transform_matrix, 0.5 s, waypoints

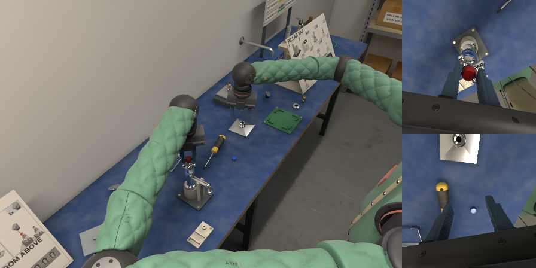R 697 -201 152, 0 0 -100, -91 -41 0, 54. L 702 131 205, 0 0 -100, -72 -70 0, 26. Base. Camera 232 652 965, 45 -57 -68, -80 -60 -3
right matrix: 0.408 -0.913 -0.002 0.697 -0.913 -0.408 0.003 -0.201 -0.004 0.000 -1.000 0.152; gripper: 0.054
left matrix: 0.698 -0.716 -0.005 0.702 -0.716 -0.698 -0.001 0.131 -0.003 0.004 -1.000 0.205; gripper: 0.026
base: 0.000 0.000 0.000

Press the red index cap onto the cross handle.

right matrix: 0.408 -0.913 -0.002 0.697 -0.913 -0.408 0.002 -0.202 -0.003 0.001 -1.000 0.152
left matrix: 0.698 -0.716 -0.007 0.702 -0.716 -0.698 -0.001 0.131 -0.004 0.006 -1.000 0.208
base: 0.000 0.000 0.001
